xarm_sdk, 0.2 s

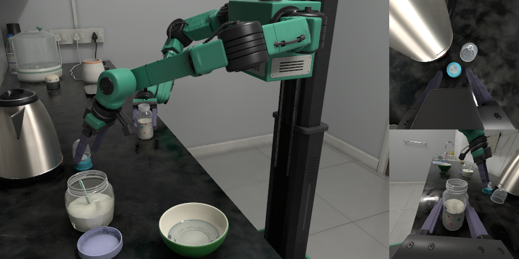R 436 -66 45, 25 94 -24, 97 -26 0, 47. L 623 60 43, 36 -35 -87, -71 -71 -1, 60. Camera 656 912 441, -34 -86 -38, -93 37 0
right.set_servo_cartesian([435.7, -65.6, 44.7, -179.2, -76.3, 74.0])
right.set_gripper_position(502)
left.set_servo_cartesian([623.3, 60.0, 43.5, -179.7, -30.0, -45.1])
left.set_gripper_position(638)

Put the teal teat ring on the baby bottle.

right.set_servo_cartesian([435.6, -65.6, 44.9, -179.3, -76.3, 74.1])
right.set_gripper_position(451)
left.set_servo_cartesian([625.1, 58.2, 38.3, -179.6, -30.1, -45.1])
